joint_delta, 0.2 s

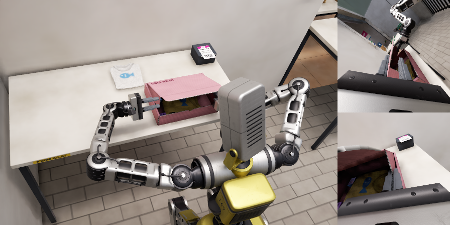R joints 121 35 -131 134 -164 78 126, 500 -132 111, 96 3 -28, 1 -100 -9, 2. L joints 109 73 -116 96 9 66 16, 436 207 192, 5 -100 0, -42 -2 -91, 25. Torso joints 254. Base. Camera -400 495 1196, 59 -25 -77, -28 -95 9

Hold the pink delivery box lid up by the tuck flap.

R499500500500499501501498 L502493504510504483512503 B500500500
